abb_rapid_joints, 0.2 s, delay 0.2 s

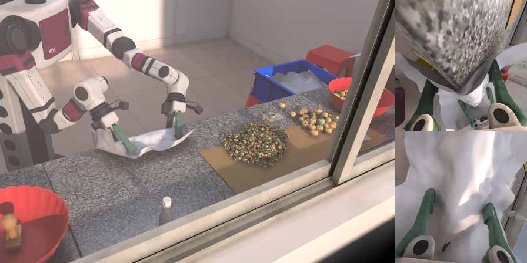R joints 16 -2 125 -13 -102 -53, 471 -275 737, 61 -16 -77, 58 -58 58, 100. L joints 70 -15 28 46 -60 54, 589 -156 723, 16 -76 -63, 49 -50 72, 100. Torso joints 561. Camera 845 -1125 1433, -15 82 -56, 97 23 8
T_ROB_R: MoveAbsJ [16.1,-1.7,124.5,-13.4,-101.8,-53.3], vmax, fine, tool0;
T_ROB_R: g_MoveTo 100.0;
T_ROB_L: MoveAbsJ [70.1,-14.6,27.9,45.7,-60.4,53.5], vmax, fine, tool0;
T_ROB_L: g_MoveTo 100.0;
Set_torso [560.7];

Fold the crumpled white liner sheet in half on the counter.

T_ROB_R: MoveAbsJ [14.5,0.4,126.6,-11.7,-102.8,-53.1], vmax, fine, tool0;
T_ROB_L: MoveAbsJ [73.9,-14.1,20.3,49.2,-57.7,50.9], vmax, fine, tool0;
